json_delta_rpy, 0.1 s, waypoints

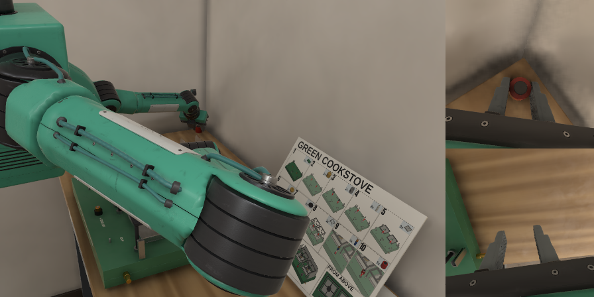R 331 -282 161, 0 0 -100, -1 -100 0, 40. L 778 627 20, 45 45 -77, 70 -71 0, 29. Base. Camera 32 -901 717, 45 79 -42, 87 -48 3

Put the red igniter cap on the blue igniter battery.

{"right": {"position": {"x": 0.2, "y": 0.3, "z": 0.9}}, "left": {"position": {"x": -8.8, "y": -7.1, "z": 11.6}, "rotation": {"roll": 0.0, "pitch": -0.2, "yaw": 0.0}, "grip": 0.17}, "base": {"forward": 0.6, "left": -0.4, "turn_left": 0.0}}
